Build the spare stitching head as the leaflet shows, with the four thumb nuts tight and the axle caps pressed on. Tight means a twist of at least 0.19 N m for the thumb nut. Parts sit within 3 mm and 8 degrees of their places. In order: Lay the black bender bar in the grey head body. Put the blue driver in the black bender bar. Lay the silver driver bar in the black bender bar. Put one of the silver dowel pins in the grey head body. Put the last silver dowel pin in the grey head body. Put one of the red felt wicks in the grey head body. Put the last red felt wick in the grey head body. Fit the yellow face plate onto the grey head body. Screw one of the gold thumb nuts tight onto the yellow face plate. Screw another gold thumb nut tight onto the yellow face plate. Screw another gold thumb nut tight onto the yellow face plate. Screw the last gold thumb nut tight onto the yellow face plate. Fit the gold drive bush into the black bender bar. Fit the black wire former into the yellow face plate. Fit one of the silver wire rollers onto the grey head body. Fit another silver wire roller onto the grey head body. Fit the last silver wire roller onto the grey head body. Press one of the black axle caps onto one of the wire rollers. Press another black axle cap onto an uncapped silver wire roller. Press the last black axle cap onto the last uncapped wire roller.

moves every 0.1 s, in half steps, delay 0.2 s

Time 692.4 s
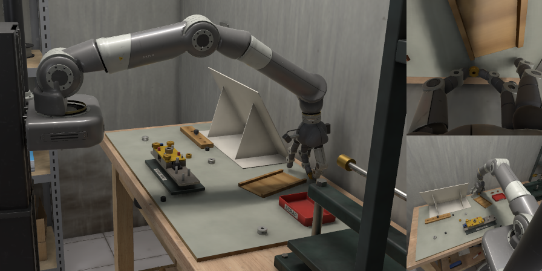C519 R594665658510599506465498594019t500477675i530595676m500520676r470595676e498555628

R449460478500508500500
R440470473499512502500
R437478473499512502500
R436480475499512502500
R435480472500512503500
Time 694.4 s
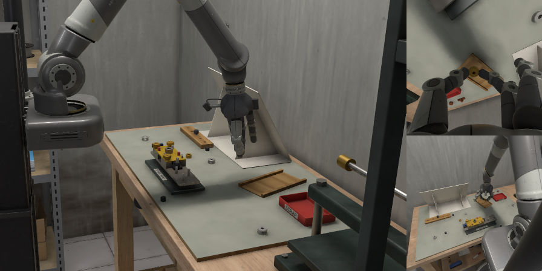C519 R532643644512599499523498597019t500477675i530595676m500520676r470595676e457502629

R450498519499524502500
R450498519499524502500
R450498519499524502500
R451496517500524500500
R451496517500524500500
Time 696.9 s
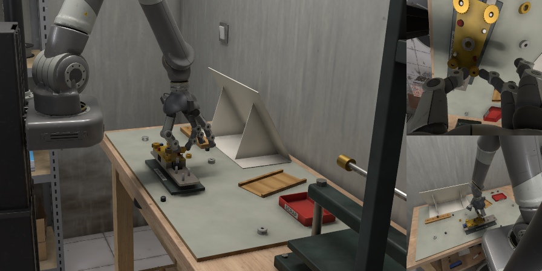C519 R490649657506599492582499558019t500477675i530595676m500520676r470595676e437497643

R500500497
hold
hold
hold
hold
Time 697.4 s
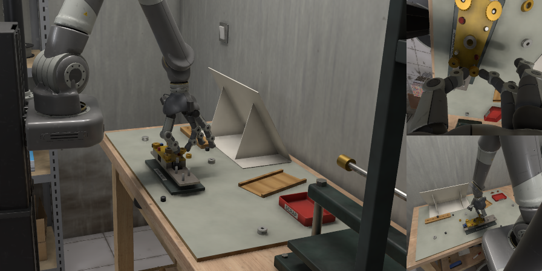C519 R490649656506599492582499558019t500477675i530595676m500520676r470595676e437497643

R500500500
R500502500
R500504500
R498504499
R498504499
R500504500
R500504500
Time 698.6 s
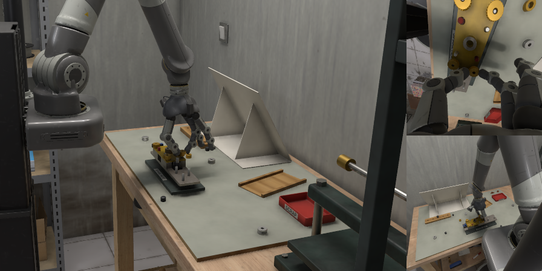C519 R490651656506599492582499558019t500477675i530595676m500519676r470595676e438497644

R500502500
R501504498
hold
R500498500
hold
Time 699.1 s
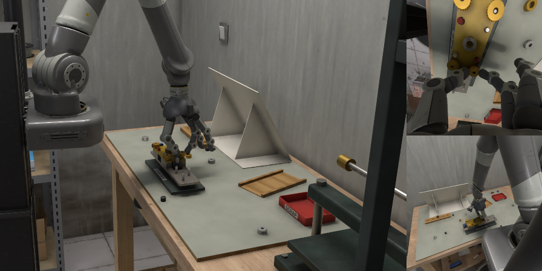C519 R490652657506599492582499558019t500477675i530595676m500519676r470595676e439498645

hold
hold
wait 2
R501500498500506500500
R501500498500510500500
R500500500500518500500
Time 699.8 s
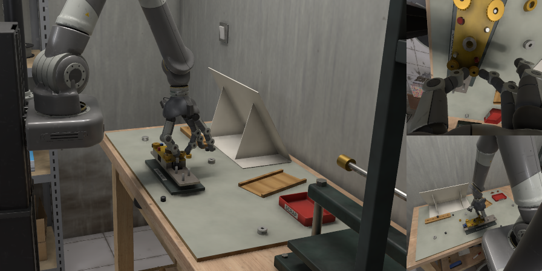C519 R490652657506599492582499557019t500477675i530595676m500519676r470595676e439498645

R500500500500528500500
R500500500500532500500
R501500498500534500500
R500500500500534500500
R500500500500534500500
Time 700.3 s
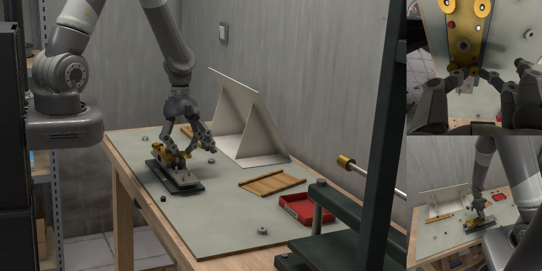C519 R490652656505599491592499540019t500477675i530595676m500519676r470595676e439499647

R501500498500534500500
R500500500500534500500
R500500500500536500500
R501500498500534500500
R500500500499534502500
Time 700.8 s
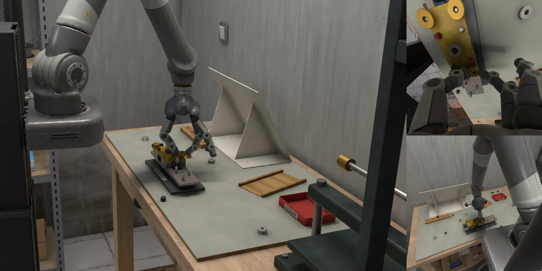C519 R489652656501599490600499503019t500477675i530595676m500519676r470595676e439500650

R500500500499534502500
R500500500500532500500
R501498498500528500500
R500500500500520500500
R500500500500512500500
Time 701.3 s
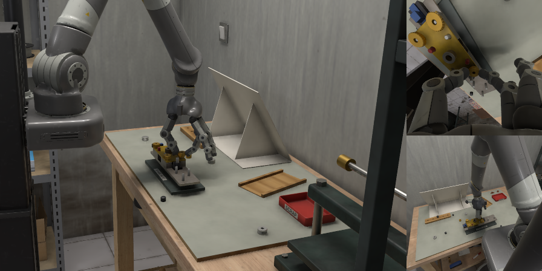C519 R489652655497599490596500471019t500477675i530595676m500519676r470595676e439501652

R500498500500506500500
R500500500
hold
hold
Rt500505499m500491497
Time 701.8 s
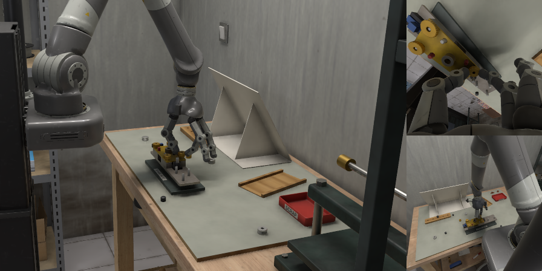C519 R488652655496599490593500463019t500477675i530595676m500520676r470595676e439502653

Rt500502499m500497499
Rt500499500m500501500
R498500499501498498500
R498500499501492498500
R501500498503482500500
R501500498503474500500
R498500499503470500500m500499500
R498500499503468500500t500501500
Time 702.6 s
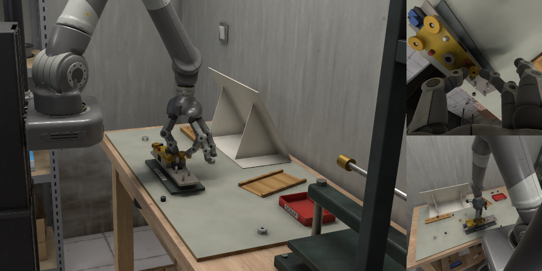C519 R489652655498600491597500476022t500475675i530595676m500521676r470595676e439501651

R500500500503468500500m500498500
R500500500504468498500m500498499
R500500500504466498500t500502499m500498499
R500498500504466501500
R500498500504468501500m500498499
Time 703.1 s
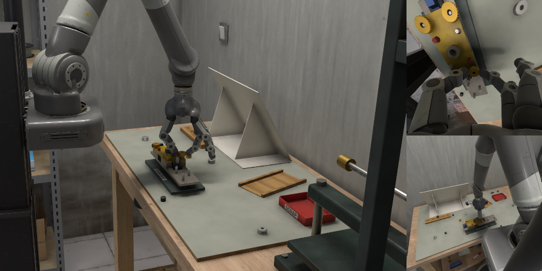C519 R489652655501600494600499508022t500475675i530595676m500521676r470595676e440499646

R501500498504468501500m500497499
R500500497504468501500
R500500500503466500500
R500500500502466501500
R500500500503468502500t500502500
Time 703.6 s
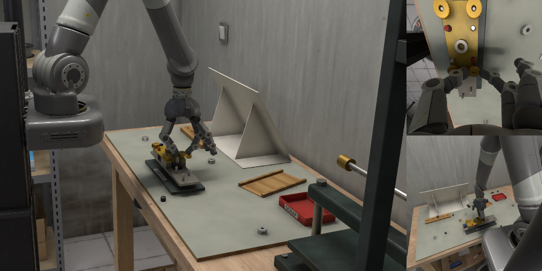C519 R490652656502600498592499539021t500476675i530595676m500521676r470595676e442498641

R500500500503470502500
R501500498503474502500
R500500500502482501500
R500500500502488501500t500503499
hold
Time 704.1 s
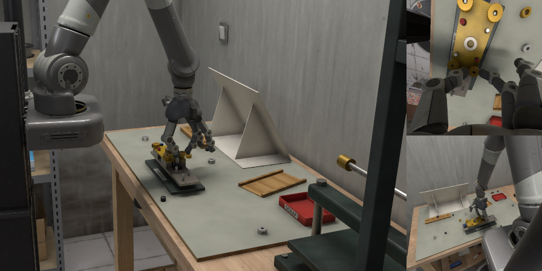C519 R490652656500600501579499562021t500476675i530595676m500521676r470595676e444497637

hold
Rt500501500i500530481m500500501r500530481
Rt500503499i500526484m500496499r500526484
R500500500500502500500t500504499i500510493m500495499r500510494
R500500500500510500500i500494504r500497502
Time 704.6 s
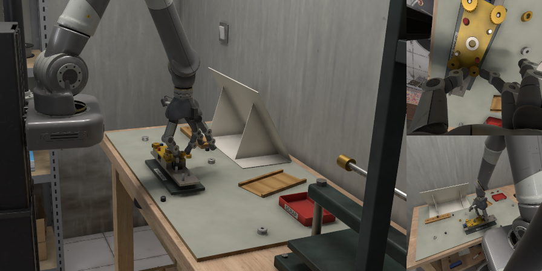C519 R490652656500600501577499564022t500476675i530611668m500521677r470612668e445497636

R500500500500520500500t500503499i500492506m500496499r500497503
R500500500500534500500i500492505r500501499
R500500500500546500500t500504499i500492505m500494498r500500499
R500500500500558500500t500505499i500492505m500493498r500496503
R500500500500564500500t500506498i500492504m500491497r500492505
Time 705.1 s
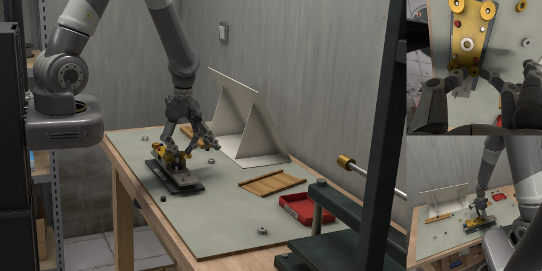C519 R490652656500600501589499546021t500476675i530608670m500520677r470611668e444497638

R500500500500566500500t500507498i500494503m500490497
R500500500500566500500t500508497i500495502m500489496r500497502
R500500500500558500500t500508498i500496502r500497501
R500500500500550500500e487502520
R500500500500538500500i500497501m500488496
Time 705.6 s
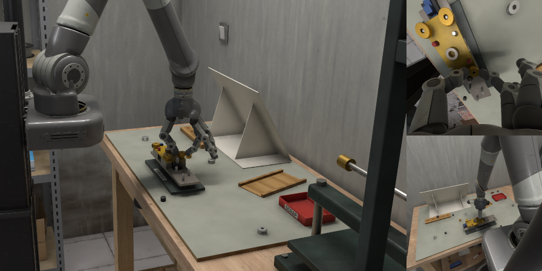C519 R489652655500600501599500486019t500477675i530598675m500520677r470605672e442498642

R500500500500526500500r500496502
R500500500500514500500r500494503
hold
hold
Rt500506498m500491497
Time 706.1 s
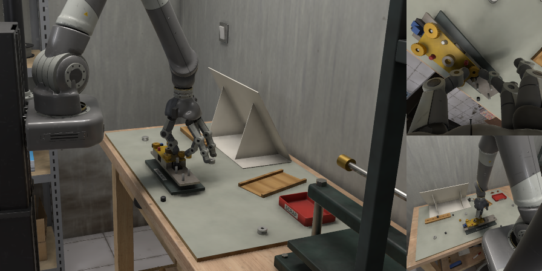C519 R488652655501600501592500460019t500477675i530594676m500520677r470596676e440498645

Rt500502499m500497499r500501500
Rt500499500m500501500r500501499
Rt500498500m500502500
Rt500498500
Rr500501500
R500500500500498500500
R500500500500490500500
R500500500500478500500
R500500500500464500500
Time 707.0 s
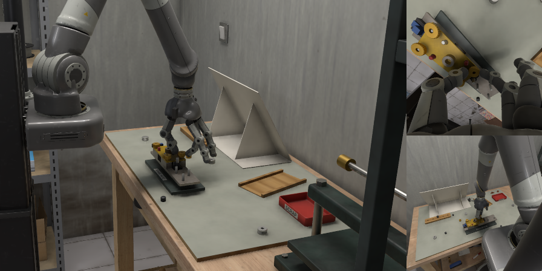C519 R488652655501600501593500463024t500474675i530594676m500522677r470597675e440498645

R500500500498452499500
R500500500501444498500
R500500500500436500500
R501498498500432500500
R500498500500434500500i500504498r500503498
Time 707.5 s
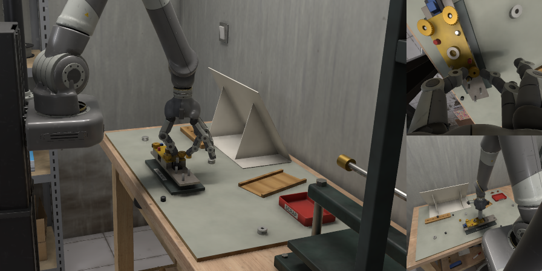C519 R489652655501600501600499504024t500474675i530594676m500522677r470597676e441498642

R500500500500440500500t500499500i500511494m500501500r500510494
R500500500500450500500
R500500500500462500500i500508496r500508496
R500500500500474500500i500510494m500502501r500511493
R500500500500488500500t500499500i500512493r500513491
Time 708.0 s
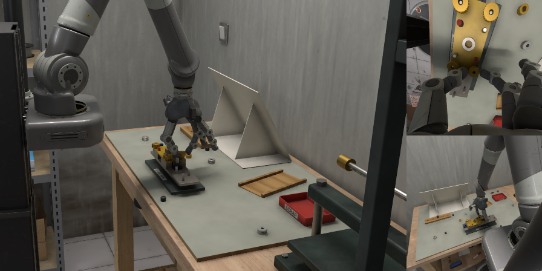C519 R490652656500600501581499558026t500474675i530604671m500523677r470606670e444497637

Ri500512492r500512491
R499500502500500500500i500510492r500509493
Ri500508493m500501500r500505495
Rt500503500i500506495m500496500r500503497
Rt500504500i500504497
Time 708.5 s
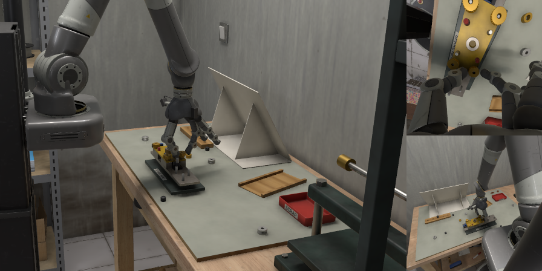C519 R490652657500600501576499565028t500473676i530621660m500524678r470623658e444497637

Rt500504500m500496500
Rt500501500m500499500
Rt500503499i500497503m500494498r500502498
Rt500507498i500493506m500488496r500498501
R501500498500502500500t500508497i500493506m500486495r500495504
R498500499500510500500t500508497i500492506m500488495r500494505
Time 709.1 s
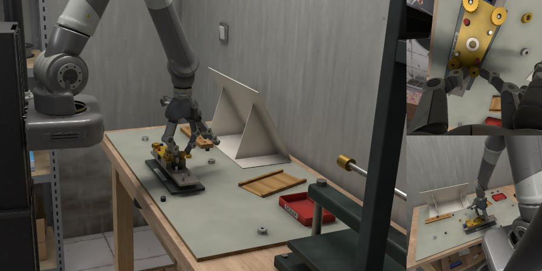C519 R490652657500600501576499565021t500476676i530623658m500520678r470619662e444497637

R498500499500522500500t500509497i500492506m500487495r500495503
R501500498500536500500i500492506r500497502
R501500498500548500500i500492505r500497502
R498500499500558500500i500492505r500494504
R498500499500566500500i500492505r500495503
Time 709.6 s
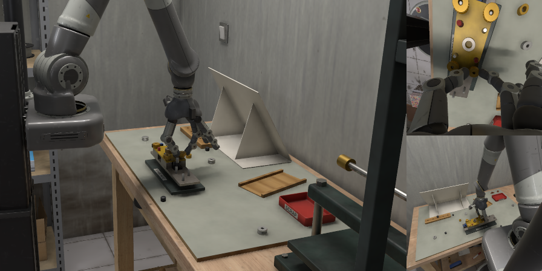C519 R490652656500600501588499547019t500477675i530611668m500519677r470610669e443498639

R500500500500568500500i500492505
R500498500500566500500i500493504r500498501
R500498500502560501500i500496502r500497501
R500500500500552500500
R500500500500540500500i500498501r500497502
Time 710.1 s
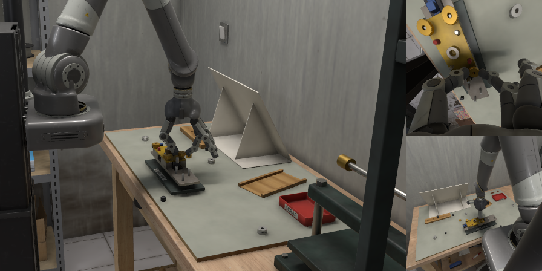C519 R489652655501600501599499486019t500477675i530600675m500519677r470604672e441498643

R500498500500526500500r500495502
R500498500500512500500
R500500500
R500500500500500500500i500499500r500497501
hold
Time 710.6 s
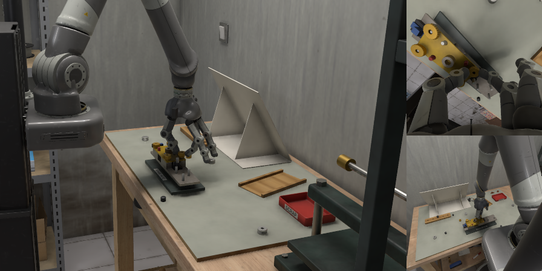C519 R488652655501600501591500459019t500477675i530597676m500519677r470597675e440498645

Rt500506498m500490497r500499501
Rt500502499i500501500m500497499r500501500
Rt500499500m500501500
Rt500498500m500502500r500501499
Rt500498500
hold
R500500500500498500500
R498500499500490500500t500501500
R498500499500478500500t500501500
R500500500500464500500
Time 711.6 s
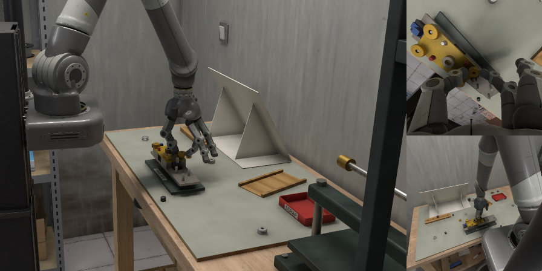C519 R488652655501600501591499460024t500474675i530597676m500522678r470596675e440498645

R500500500500452500500
R501498498500442500500
R501498498500436500500
R500500500500432500500
R500500500500432500500
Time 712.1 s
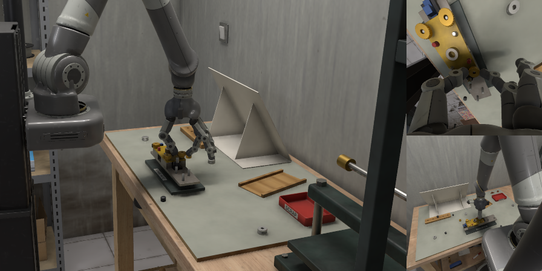C519 R489652655501600501600499498024t500475675i530597676m500522678r470596675e442498642

R500500500500440500500
R500500500500450500500
R501500498500462500500
R501500498500474500500
R500500500500486500500
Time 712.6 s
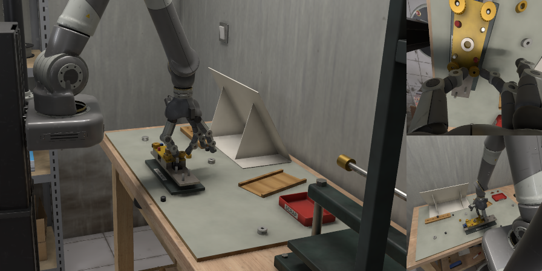C519 R490652656500600501581499558024t500475675i530597676m500522678r470596675e445497636

hold
hold
Rt500503501i500527481m500497501r500528482
Rt500501500i500527482m500497499
Rt500505498i500516489m500492497r500515490
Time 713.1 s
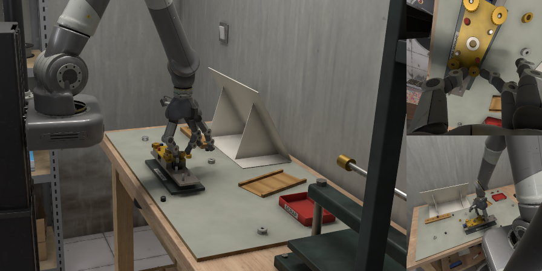C519 R490652656500600501576499565023t500475675i530598675m500522678r470598675e445497636

Rt500508497i500494504m500487495r500496503
R500500500500502500500i500492506
R500500500500510500500t500508498i500492506m500487496r500492506
R500500500500522500500i500492505r500492505
R500498500500536500500i500492505r500492505
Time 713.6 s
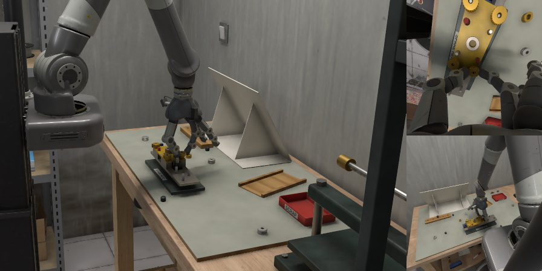C519 R490652656500600501577499564019t500477675i530614666m500520677r470615665e445497636

R500500500500548500500t500509497i500492505r500492505e488500519
R500500500500558500500i500492505r500492505e488502521
R499500502500566500500i500492504r500492505e488500519
R500500500500568500500e488502519
R500500500500568500500i500496502e488502519
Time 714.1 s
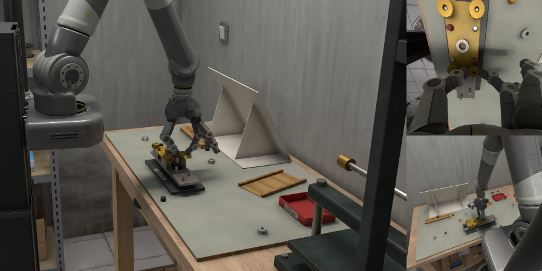C519 R490652655500600501597499524019t500477675i530602673m500519677r470603673e442498641

R499500502500562500500i500497501r500499500e489502517
R500500500500552500500e490500515
R500500500500538500500e493500512
R502500501500526500500r500498501
R502500501500514500500
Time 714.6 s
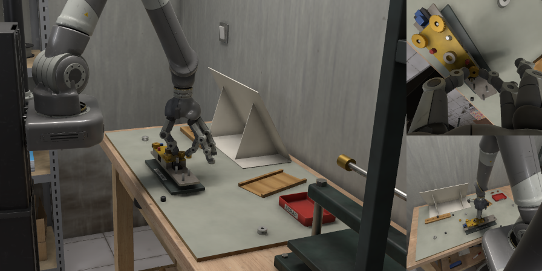C519 R488652655501600501595500470019t500477675i530595676m500519678r470598675e440498644

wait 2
Rt500506498m500490497r500499500
Rt500502499m500497499
Rt500499500m500501500r500501500
Rt500498500m500502500
R500500500t500498500m500502500
hold
R500500500500498500500
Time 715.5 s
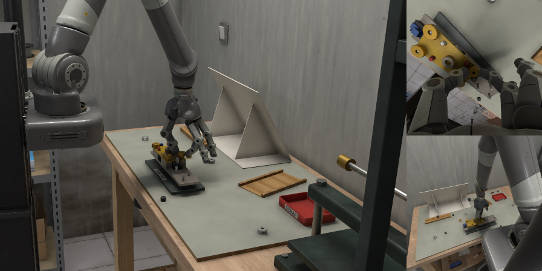C519 R488652655501600501591499458023t500475675i530595676m500522678r470597676e439499646

R500500500500490500500i500508496m500502500r500507496
R500500500500478500500i500519490r500517489
R498500499500464500500i500520488r500520487
R498498499500452500500t500499500i500517488m500501500r500516489
R500498500500440500500i500512491r500512491
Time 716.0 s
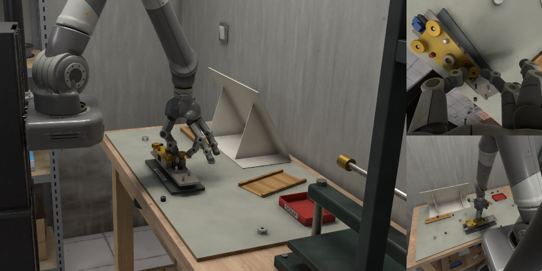C519 R488652655501600501597499474026t500474675i530611668m500524678r470611667e440498644

R500500500500434500500i500508493r500507494
R500500500500432500500i500504496r500504496
R500500500500432500500i500501499r500502498
R500500500500438500500i500503497
R500500500500448500500i500503497r500501499
